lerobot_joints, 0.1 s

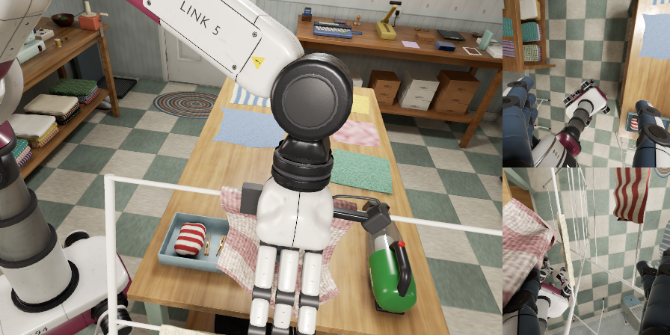R joints 154 30 -53 77 -10 -62 81, 300 -735 442, -18 -18 -97, -68 -69 26, 126, tips 0 -72 146, 23 98 133, 0 74 147, -23 99 132. L joints 157 -13 -6 51 -2 -108 132, 498 206 711, -4 27 -96, 68 -70 -23, 126, tips 0 76 145, 23 -74 147, 0 -74 147, -23 -74 147. Torso joints 342. Camera 109 -888 813, 51 60 -62, 79 -60 7
{"right_j1.pos": 153.6, "right_j2.pos": 29.6, "right_j3.pos": -53.4, "right_j4.pos": 76.6, "right_j5.pos": -10.2, "right_j6.pos": -61.7, "right_j7.pos": 80.9, "right_grip.pos": 100, "right_thumb_x.pos": 0.0, "right_thumb_y.pos": -72.4, "right_thumb_z.pos": 146.5, "right_index_x.pos": 23.0, "right_index_y.pos": 97.7, "right_index_z.pos": 133.5, "right_middle_x.pos": 0.0, "right_middle_y.pos": 73.9, "right_middle_z.pos": 146.5, "right_ring_x.pos": -23.0, "right_ring_y.pos": 99.0, "right_ring_z.pos": 132.5, "left_j1.pos": 156.7, "left_j2.pos": -12.7, "left_j3.pos": -6.0, "left_j4.pos": 51.3, "left_j5.pos": -1.8, "left_j6.pos": -108.3, "left_j7.pos": 131.7, "left_grip.pos": 100, "left_thumb_x.pos": 0.0, "left_thumb_y.pos": 75.7, "left_thumb_z.pos": 144.9, "left_index_x.pos": 23.0, "left_index_y.pos": -74.0, "left_index_z.pos": 146.6, "left_middle_x.pos": 0.0, "left_middle_y.pos": -74.1, "left_middle_z.pos": 146.5, "left_ring_x.pos": -23.0, "left_ring_y.pos": -74.1, "left_ring_z.pos": 146.5, "t1.pos": 341.7}

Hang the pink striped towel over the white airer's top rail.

{"right_j1.pos": 155.3, "right_j2.pos": 29.3, "right_j3.pos": -54.8, "right_j4.pos": 73.3, "right_j5.pos": -10.3, "right_j6.pos": -65.9, "right_j7.pos": 79.2, "right_grip.pos": 100, "right_thumb_x.pos": 0.0, "right_thumb_y.pos": -75.8, "right_thumb_z.pos": 144.8, "right_index_x.pos": 23.0, "right_index_y.pos": 101.7, "right_index_z.pos": 129.5, "right_middle_x.pos": 0.0, "right_middle_y.pos": 75.2, "right_middle_z.pos": 146.0, "right_ring_x.pos": -23.0, "right_ring_y.pos": 103.1, "right_ring_z.pos": 128.6, "left_j1.pos": 156.7, "left_j2.pos": -12.7, "left_j3.pos": -6.0, "left_j4.pos": 51.4, "left_j5.pos": -1.8, "left_j6.pos": -108.3, "left_j7.pos": 131.7, "left_grip.pos": 100, "left_thumb_x.pos": 0.0, "left_thumb_y.pos": 75.7, "left_thumb_z.pos": 144.9, "left_index_x.pos": 23.0, "left_index_y.pos": -74.1, "left_index_z.pos": 146.5, "left_middle_x.pos": 0.0, "left_middle_y.pos": -74.1, "left_middle_z.pos": 146.5, "left_ring_x.pos": -23.0, "left_ring_y.pos": -74.1, "left_ring_z.pos": 146.5, "t1.pos": 341.7}
